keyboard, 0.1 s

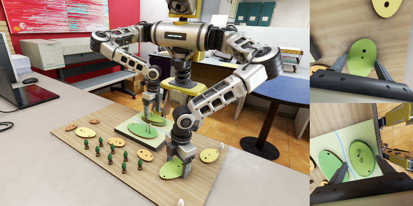R 4 419 769, 0 100 0, 60 0 80, 84. L 100 475 467, 0 100 0, 52 0 -85, 76. Base. Camera 496, 2 43 90, 100 -4 0

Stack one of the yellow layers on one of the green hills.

R> a14 r9 s5 e8 L> a1 r5 w1 x10
